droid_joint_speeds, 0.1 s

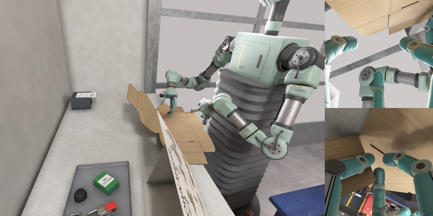R joints 3 33 -1 115 -148 105 0, 409 -226 37, 25 57 -78, -96 24 -13, 15, tips 0 -15 147, 13 7 146, -13 8 147. L joints 19 17 -58 125 -153 79 48, 265 -127 73, -5 -81 -59, 100 -3 -5, 66, tips 0 41 147, 35 -20 146, -36 -20 147. Torso joints 465. Base. Camera 861 666 549, -37 -82 -44, -92 37 8

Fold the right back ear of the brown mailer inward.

[-0.04, 0.05, -0.13, -0.13, 0.13, -0.29, 0.06, 0.90, 0.000, 0.000, 0.000, 0.000, 0.000, 0.000, 0.000, 0.000, 0.000, -0.03, -0.03, 0.01, -0.28, 0.15, -0.20, -0.18, 0.53, 0.000, 0.000, 0.000, 0.000, 0.000, 0.000, 0.000, 0.000, 0.000, -0.007, 0.000, 0.000, 0.00]
